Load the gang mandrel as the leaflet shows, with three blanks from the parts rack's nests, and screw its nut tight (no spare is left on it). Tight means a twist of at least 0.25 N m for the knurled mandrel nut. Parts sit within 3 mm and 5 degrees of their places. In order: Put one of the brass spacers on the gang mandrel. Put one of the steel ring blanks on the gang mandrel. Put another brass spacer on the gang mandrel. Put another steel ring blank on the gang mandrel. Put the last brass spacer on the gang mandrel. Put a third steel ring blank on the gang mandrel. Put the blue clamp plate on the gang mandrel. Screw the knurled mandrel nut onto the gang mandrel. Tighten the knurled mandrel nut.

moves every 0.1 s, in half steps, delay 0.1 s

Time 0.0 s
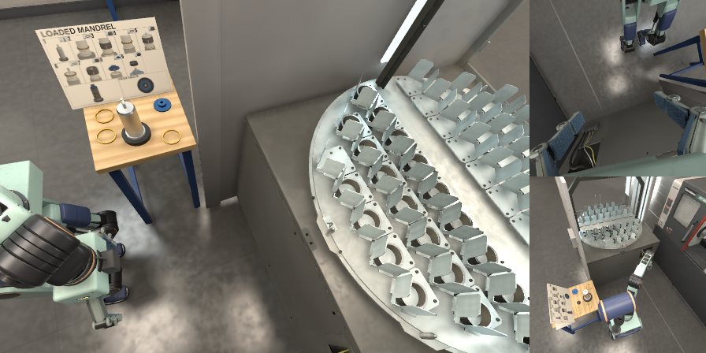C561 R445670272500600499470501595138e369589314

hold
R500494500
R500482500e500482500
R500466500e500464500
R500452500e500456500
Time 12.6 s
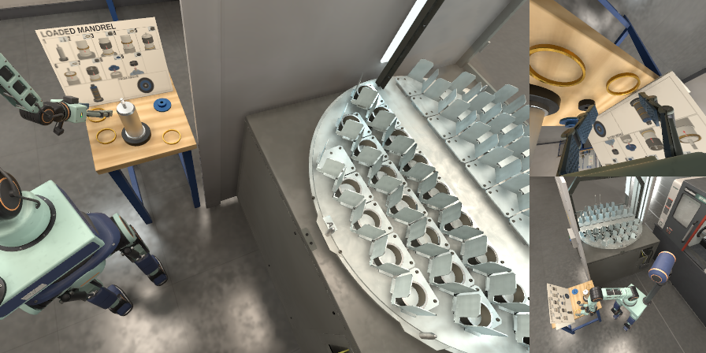C561 R362747446515571569402500521090e354612384

R482502502498464501500
R485500503498468501500
R489500502501476502500
R493500500501484502500
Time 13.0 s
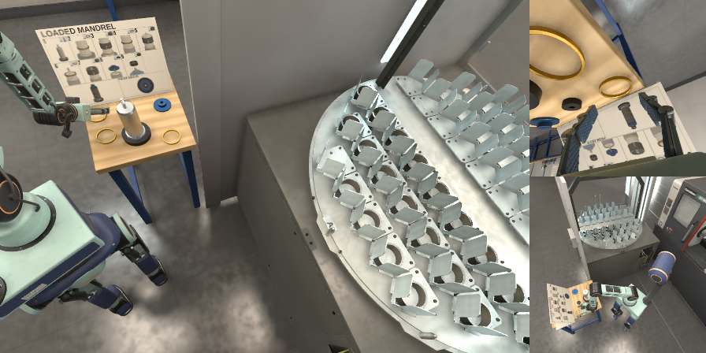C561 R358748447497571570400500495090e363612386

R496500500
R498500501500498500500
hold
hold
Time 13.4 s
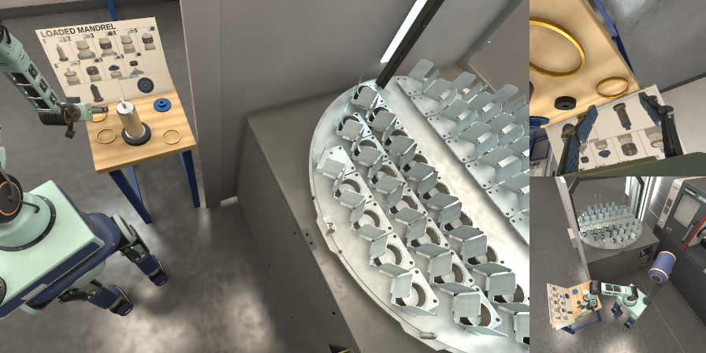C561 R357748447491571570401500488090e366612386

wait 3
R502508499
R503518498
R503522498500498500500
R502522499
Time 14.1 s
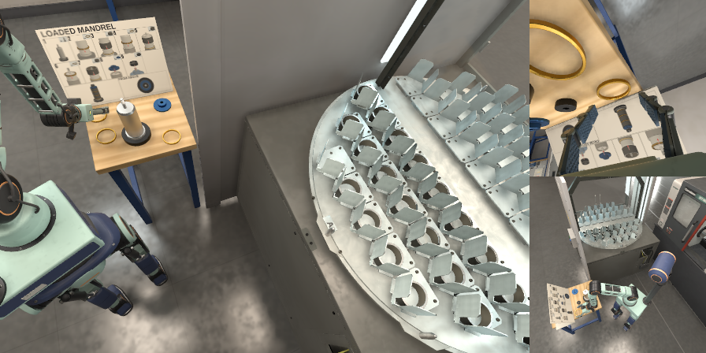C561 R357749447492570570401500488090e366614387

R501518502
R500516500
hold
hold
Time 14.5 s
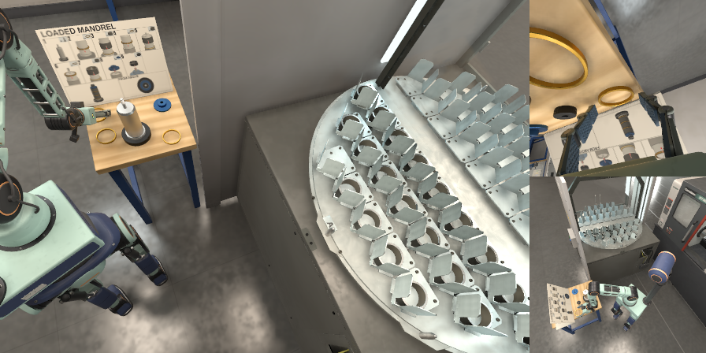C561 R358754447491570570401500487090e366618389

hold
hold
R500500500497500499475
hold
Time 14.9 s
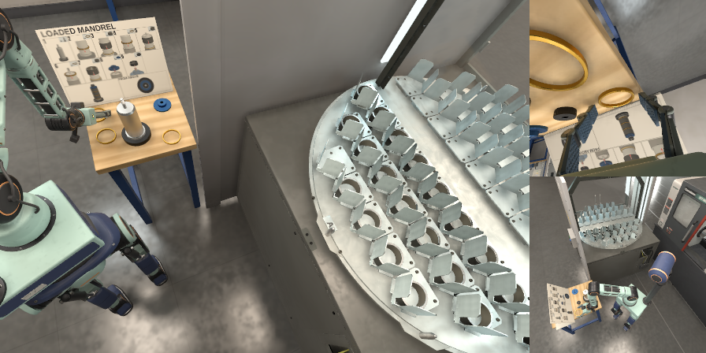C561 R358754447491571570401500487090e366618389

R500500500500500500500
hold
hold
hold
R500492500
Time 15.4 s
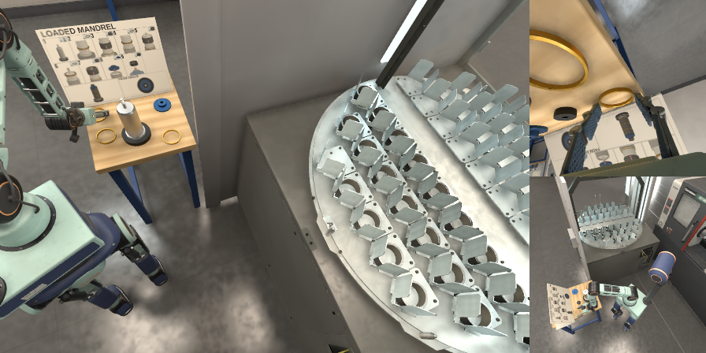C561 R358754447491571570401500487074e366617389

R500476500
R498452501
R498430501500498500500
R501412502
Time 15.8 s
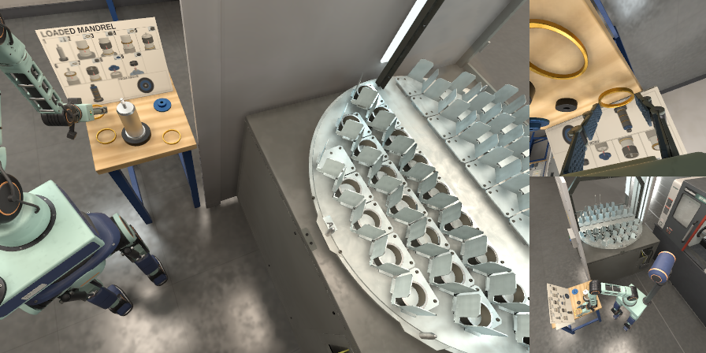C561 R358747447491571570401500487074e366612387

R503404501500498500500e520418439
R504400500
R512398497500498500500
R521402491501496502500
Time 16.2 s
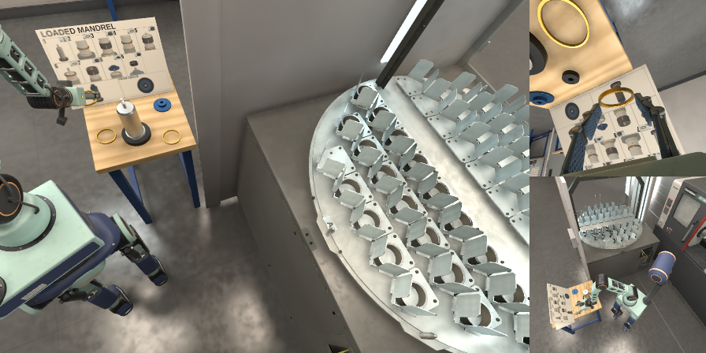C561 R359726446490571570401500486074e370595374

R532406487501496502500
R546414480
R559424474500498500500
R573438469
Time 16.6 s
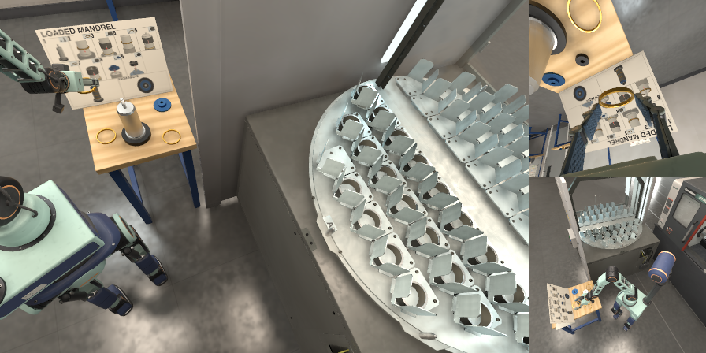C561 R367706442489571570401500484074e377580355

R581454467501498502500
R588470462
R589482461
R586492461
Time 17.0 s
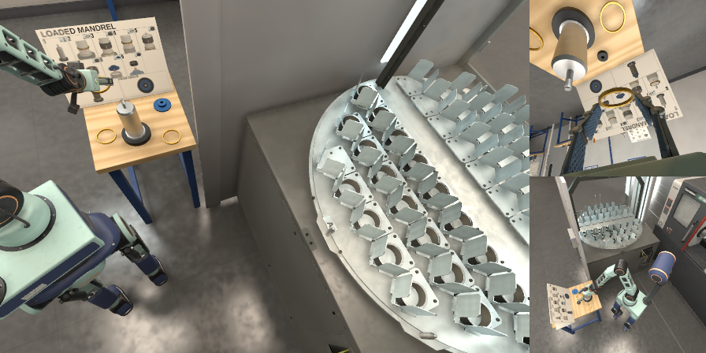C561 R385697435488571570401500483073e388574340

R583496463
R569500470
R546502480
R527502490
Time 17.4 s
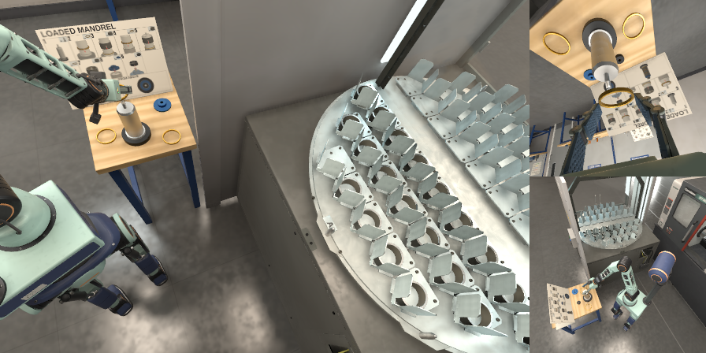C561 R401697427488571570402500483073e394573334

R513500494
hold
hold
hold
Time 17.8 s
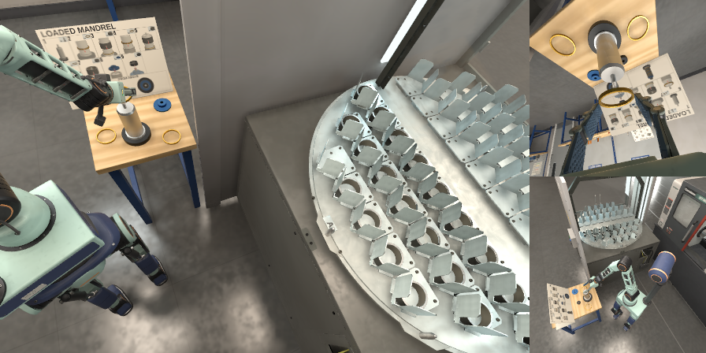C561 R404697426488571569401500483073e396573333

R501500502
hold
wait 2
R498518497
R498538494
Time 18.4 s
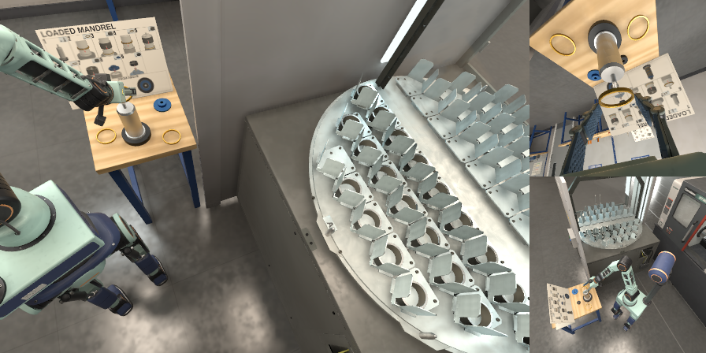C561 R404697426488571569401500483073e396574333

R500556496
R501564497
R499554498
R499538498
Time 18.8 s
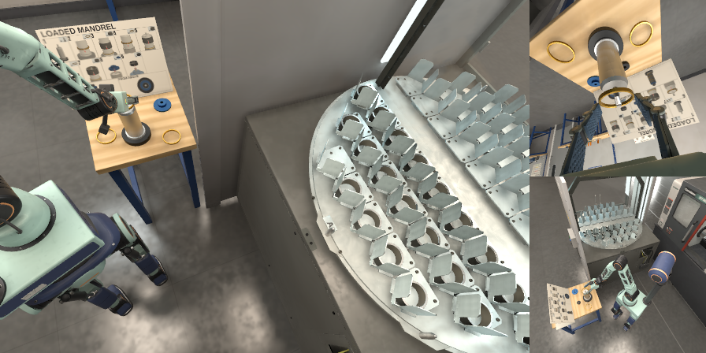C561 R404708426488571570402500483073e401578343

R499530498
R500530500
R500542500
R502558499
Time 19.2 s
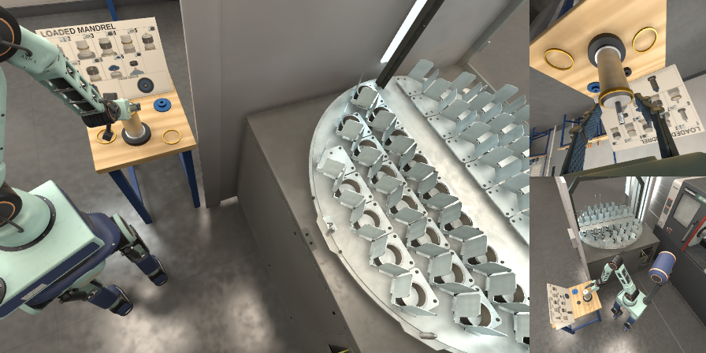C561 R403715426487571570402500482073e405583350

R502570499
R502576499
R502576499499500498500
R503576498e529568553
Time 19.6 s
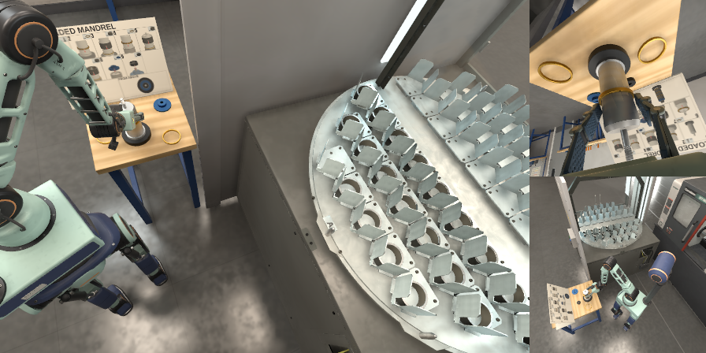C561 R403729426487571570402500482073e410594362

R503564498
R503550498
R503536498
R503524498
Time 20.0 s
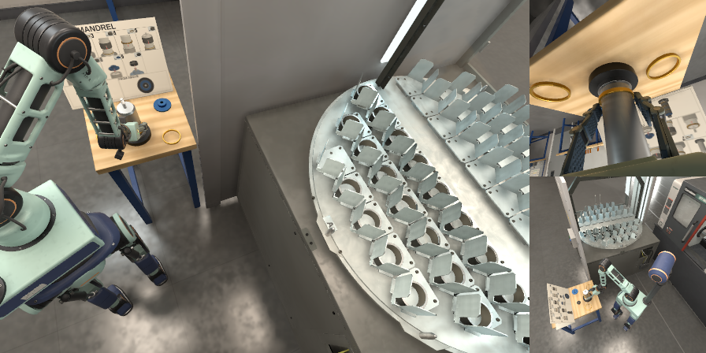C561 R403744426487571570402500482073e416607372

R503512498
hold
hold
R501500502500500500500
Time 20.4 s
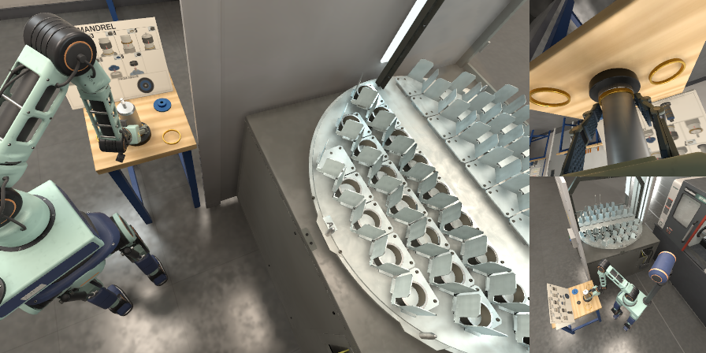C561 R403746426488570570402501482073e416610374

hold
hold
hold
R500500500
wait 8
R500500500500500500517
hold
hold
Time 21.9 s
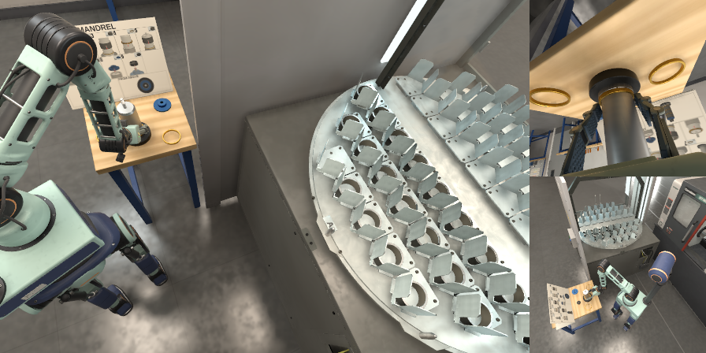C561 R403746426488570570402501482075e416610374

hold
hold
hold
R500484500496502500500
R503462501491502501500
